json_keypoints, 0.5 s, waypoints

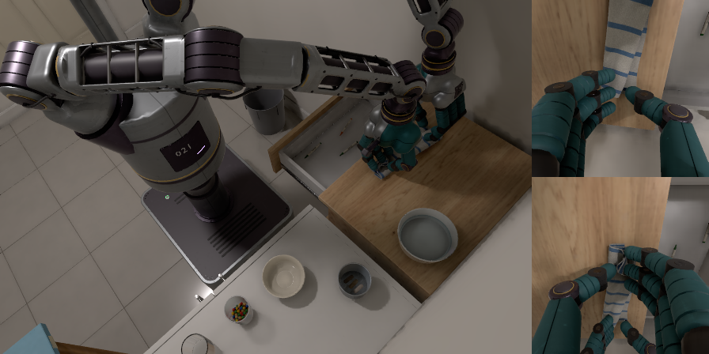R 608 438 191, 1 2 -100, -100 0 -1, 13, tips 0 -23 232, 37 20 235, 0 19 235, -37 20 235. L 617 632 193, 15 1 -99, -99 0 -15, 18, tips 0 24 232, 37 -22 235, 0 -22 235, -37 -22 235. Camera 924 -135 1220, -46 22 -86, 65 74 -15
{"right": {"points": [607.7, 435.5, 311.3, 625.1, 437.6, 191.5, 591.8, 437.6, 191.2], "thumb": [0.0, -22.7, 232.1], "index": [36.8, 19.6, 234.9], "middle": [0.0, 19.0, 235.1], "ring": [-36.8, 20.1, 234.7]}, "left": {"points": [598.3, 630.9, 311.7, 598.2, 631.7, 190.2, 635.3, 631.6, 196.0], "thumb": [0.0, 24.2, 232.3], "index": [36.8, -21.7, 234.8], "middle": [0.0, -21.6, 235.2], "ring": [-36.8, -21.8, 234.7]}}

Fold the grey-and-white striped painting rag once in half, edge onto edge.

{"right": {"points": [602.4, 435.2, 310.1, 613.1, 437.9, 190.2, 592.7, 437.9, 190.1], "thumb": [0.0, -13.7, 228.8], "index": [36.9, 14.1, 232.8], "middle": [0.0, 12.3, 233.0], "ring": [-36.9, 14.6, 232.6]}, "left": {"points": [588.5, 631.9, 310.7, 593.5, 632.2, 189.8, 625.0, 632.1, 195.3], "thumb": [0.0, 20.5, 232.1], "index": [36.9, -18.1, 234.8], "middle": [0.0, -17.7, 234.2], "ring": [-36.9, -18.4, 234.7]}}
